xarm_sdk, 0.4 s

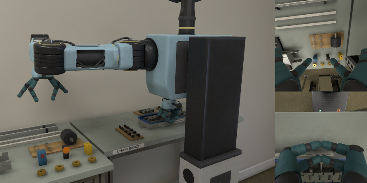R 283 -111 26, 0 0 -100, 0 100 0, 0, tips 19 -6 110, 19 7 109, -19 7 109, -19 -7 110. L 372 475 221, 0 0 -100, -11 -99 0, 112, tips 19 92 115, 19 -92 115, -19 -32 131, -19 31 132. Base. Camera -739 708 483, 83 -51 -22, -52 -85 1
right.set_servo_cartesian([283.2, -111.0, 26.4, 179.9, -0.2, -179.8])
right.set_gripper_position(0)
right.move_thumb(18.6, -6.4, 109.7)
right.move_index(18.6, 7.1, 109.5)
right.move_middle(-18.6, 6.7, 109.3)
right.move_ring(-18.6, -7.0, 109.6)
left.set_servo_cartesian([371.7, 474.5, 220.9, -180.0, 0.2, -6.0])
left.set_gripper_position(850)
left.move_thumb(18.6, 92.3, 114.7)
left.move_index(18.6, -91.6, 115.0)
left.move_middle(-18.6, -32.3, 131.2)
left.move_ring(-18.6, 31.2, 131.5)
base.move(0.0, 0.0, 0.0)

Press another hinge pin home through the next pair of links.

right.set_servo_cartesian([290.3, -110.5, 27.6, 179.9, -0.2, -179.8])
right.move_thumb(18.6, 3.3, 101.0)
right.move_index(18.6, -8.1, 96.5)
right.move_middle(-18.6, -7.8, 96.5)
right.move_ring(-18.6, 7.9, 97.0)
left.set_servo_cartesian([371.7, 474.5, 221.0, -180.0, 0.2, -6.0])
left.move_thumb(18.6, 92.0, 114.7)
left.move_index(18.6, -91.4, 114.9)
left.move_middle(-18.6, -32.4, 131.1)
left.move_ring(-18.6, 31.3, 131.5)
base.move(0.3, 0.0, 0.0)
